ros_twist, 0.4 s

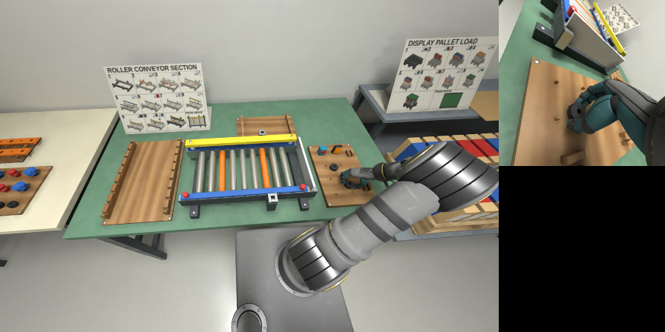R 328 -267 837, 0 -1 -100, 64 77 0, 31, tips 13 17 105, 20 61 105, 6 61 105. Base. Camera 11 153 1466, 57 -4 -82, -7 -100 0

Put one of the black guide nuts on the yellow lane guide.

twist: {linear: {x: 0.005, y: 0.004, z: 0.045}, angular: {x: 0.00, y: 0.00, z: 0.04}}
gripper: {position: 0.013}
thumb: {thumb_x: 0.002, thumb_y: 0.027, thumb_z: -0.007}
index: {index_x: -0.002, index_y: -0.011, index_z: -0.004}
middle: {middle_x: 0.000, middle_y: -0.008, middle_z: -0.004}
cmd_vel: {linear: {x: 0.000, y: 0.000}, angular: {z: 0.000}}
